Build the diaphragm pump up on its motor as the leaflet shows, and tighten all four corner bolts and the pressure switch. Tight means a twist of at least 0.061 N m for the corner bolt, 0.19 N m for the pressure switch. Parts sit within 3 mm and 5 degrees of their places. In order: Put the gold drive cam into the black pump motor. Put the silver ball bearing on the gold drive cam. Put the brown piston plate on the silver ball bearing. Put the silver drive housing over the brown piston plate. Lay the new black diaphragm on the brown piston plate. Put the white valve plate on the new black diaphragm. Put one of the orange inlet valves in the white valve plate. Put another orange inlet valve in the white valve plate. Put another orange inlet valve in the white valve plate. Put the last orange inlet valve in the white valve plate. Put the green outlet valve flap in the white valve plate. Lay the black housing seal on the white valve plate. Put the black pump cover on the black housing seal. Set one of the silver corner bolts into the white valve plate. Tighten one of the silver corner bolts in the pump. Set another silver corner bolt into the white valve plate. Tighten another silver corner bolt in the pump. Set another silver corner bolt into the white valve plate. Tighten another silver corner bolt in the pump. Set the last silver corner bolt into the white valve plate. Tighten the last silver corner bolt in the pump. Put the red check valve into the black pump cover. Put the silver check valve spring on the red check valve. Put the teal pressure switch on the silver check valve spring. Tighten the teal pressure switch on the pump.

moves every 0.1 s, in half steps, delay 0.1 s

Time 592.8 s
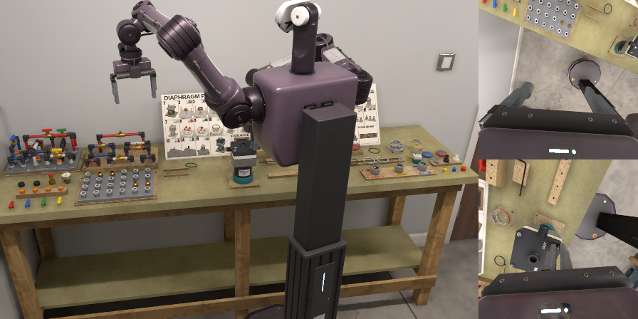C528 R517714677500600501539501408007e581616700 L417636614500600500591500540110e463569553

R503498498498522501500
R503498500500436500500e491472492
R502500499500398500500
R502500499500392500500
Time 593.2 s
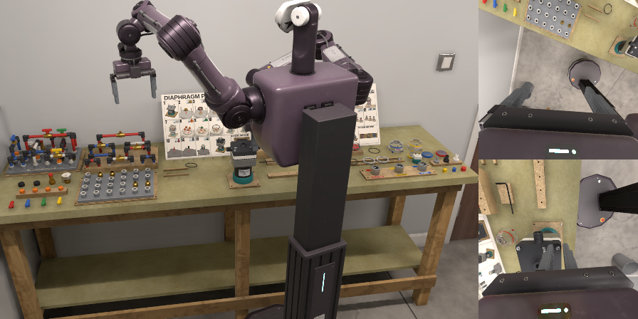C528 R517714677500600500541500409015e580611698 L417636614500600500591500540110e462569553

R502500499500392500500
R503498498500392500500
R503498498501392502500
R504498499501392502500
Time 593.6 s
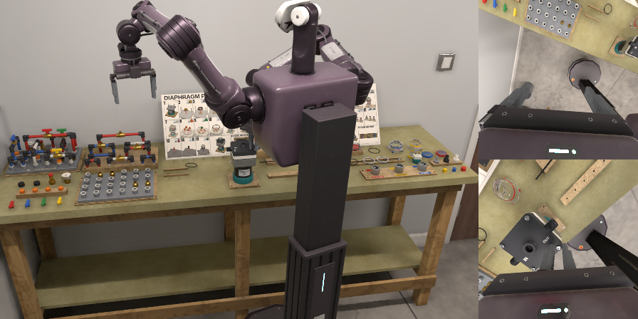C528 R517714677500600500595500469015e578606696 L417636614500600500591500540110e462569553

R504498499500392500500
R503498500500394500500e486470483
R502498499501394502500
R502498499501392502500
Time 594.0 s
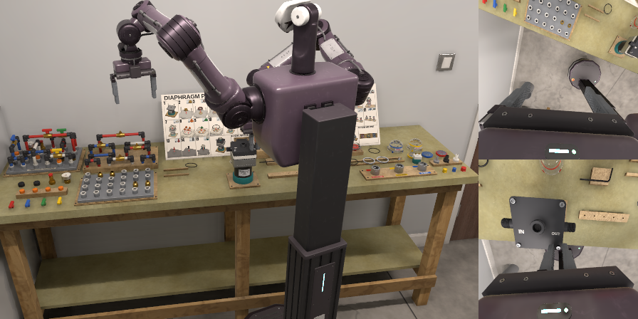C528 R517714677500600500587500549015e576600693 L417636614500600500591500540110e463569553

R503498498500392500500e483470478
R504498499500392500500
R504500499500392500500
R502500499500392500500
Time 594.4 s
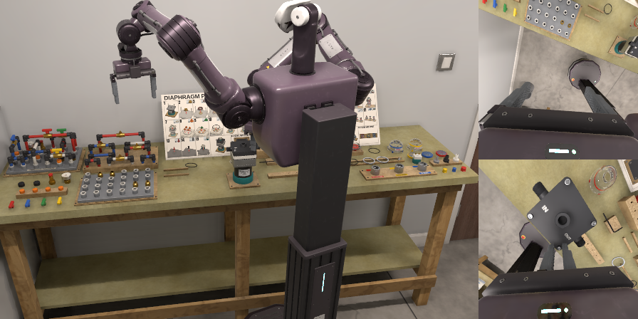C528 R517714676500600500523500597015e573593688 L417636614500600500591500540110e463569553

R502500499500392500500
R504498499501392502500e489484483
R504498499501392502500e496494495
R502498499500392500500e498502501
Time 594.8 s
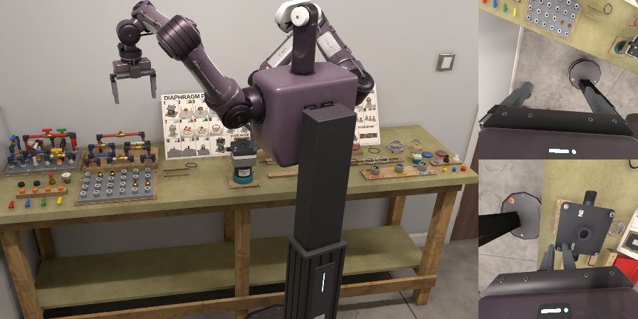C528 R517714676500600500443499582015e570590685 L417636614500600500591500540110e463569553

R503498500500392500500e496500498
R504498499500392500485e497504500
R504498499500394500500
R502500499500400500500
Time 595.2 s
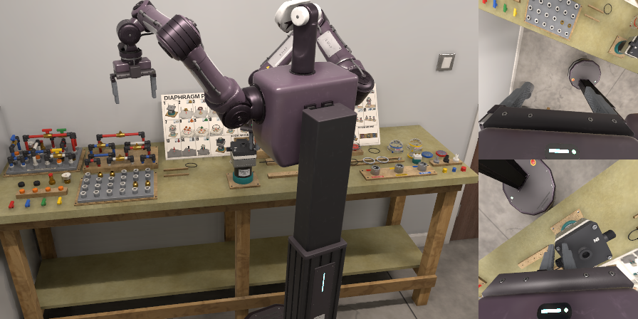C528 R518714677500600500401500514015e570589684 L417636614500600500591500540110e463569553

R502498499500438500500
R503498498500480500500
hold
R503498498500500500500
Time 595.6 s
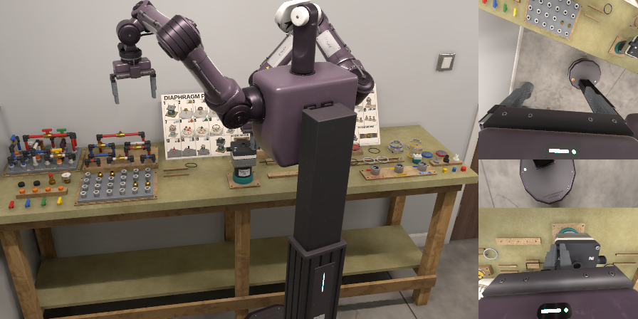C528 R517714677500600500403500476006e569587682 L417636614500600500591500540110e463569553

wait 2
R502498496500550500500
R503498495500600500500
R502498496498616501500
R502498496498618501500
